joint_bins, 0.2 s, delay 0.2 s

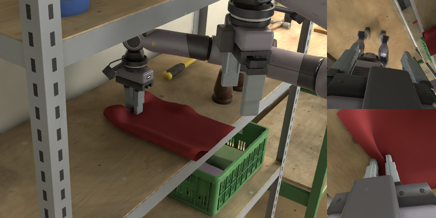R joints 80 56 -68 44 -103 96 -57, 504 -565 962, -1 2 -100, -69 72 2, 20. L joints 142 -14 -116 46 -29 103 -125, 398 -56 1264, 0 0 -100, 0 -100 0, 94. Torso joints 389. Camera 664 623 1621, -18 -86 -48, -98 18 5

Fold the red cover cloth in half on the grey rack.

129 131 129 135 129 131 132 26 129 129 128 131 128 127 129 255 128
